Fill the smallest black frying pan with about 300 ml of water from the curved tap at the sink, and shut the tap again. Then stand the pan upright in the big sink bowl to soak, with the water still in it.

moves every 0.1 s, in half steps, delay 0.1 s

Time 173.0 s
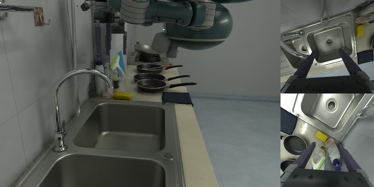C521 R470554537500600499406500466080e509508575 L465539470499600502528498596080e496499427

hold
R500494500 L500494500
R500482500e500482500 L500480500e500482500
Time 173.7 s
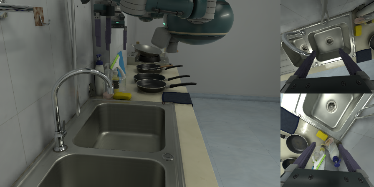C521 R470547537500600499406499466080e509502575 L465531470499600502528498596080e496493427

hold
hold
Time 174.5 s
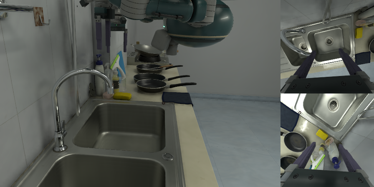C521 R471552539499600502409500458080e509503576 L465536469498600502518498598079e496496426

R528530540514440501500 L507508475499432498460e511494475
R533536548520430498500 L504508470499420498465
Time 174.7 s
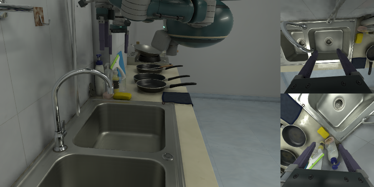C521 R473554542498600505418501443080e511504579 L466536467498600502499498600061e497497425

R536542553523426496500 L504508470500416500500
R538546557527426494500 L505508469500416500500
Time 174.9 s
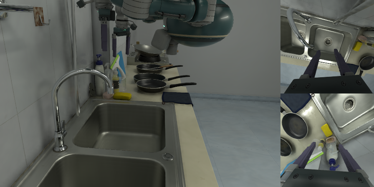C521 R477558547496599512435506424080e513504582 L466537464498600501470498595043e498496422

R541550562527428491500 L505506469500416500500
R542552568531426489500 L504506467499414498500
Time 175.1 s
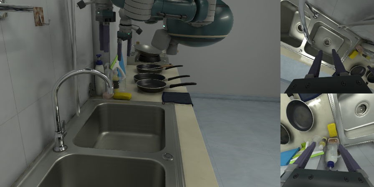C521 R481564554493598521462517409080e518507587 L467538460497600501438498579030e500497418

R542554573531428486500 L504506470499414498500
R545554573533428485500 L504506470499414498500
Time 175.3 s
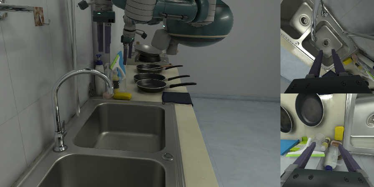C521 R486569562491595530487528405080e521508590 L467539457498600500418499557030e501497417

R548554574537428483500 L504506470500414500500
R548552571538430482500 L504506470500416500500
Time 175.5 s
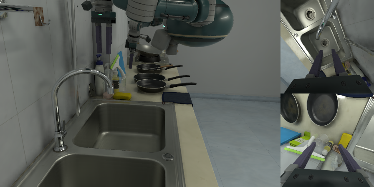C521 R490575569487591538513540409080e525510594 L468539454498600499405499530030e502498415

R549548569538432482500 L504506470500416500500e514496480
R551544568537432481500e535506521 L504504470500416500500e513492479
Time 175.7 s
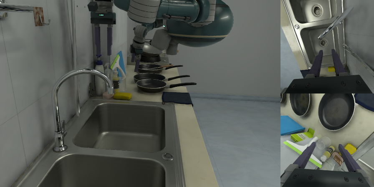C521 R494579575484588545530548418080e527511595 L468540452499600499400499509030e503498414

R554540561539432480500e539514519 L504504470500416500500e517492481
R554532554539434480500e540516516 L504504470502416499500e515496482
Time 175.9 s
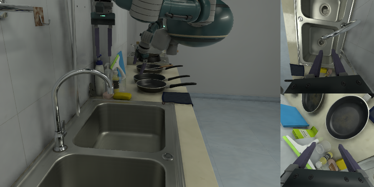C521 R499583581478583552552555434080e531512597 L468540449499600499402499479030e505497412

R557528546539436480500 L504506470502416499500
R555522540537436481500e548518516 L504506470500416500500
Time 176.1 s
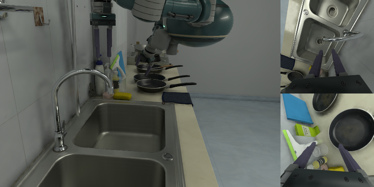C521 R505587587471577557569558456080e535513599 L469541446499600499412499452030e506497410

R555516531536438482500e557522515 L504506470499416498500e514496485
R557510522536438482500e565520516 L504504470499414498500e516492484
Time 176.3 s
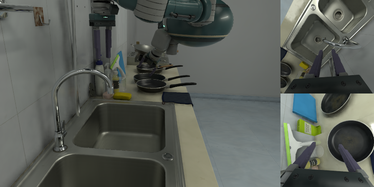C521 R512589591461571559582556487080e543516601 L469541442500600499435499424030e508497407

R555506515535440484500e563516512 L501502469500414500500e517490481
R552504509533442485500e561510509 L502504471500416500500
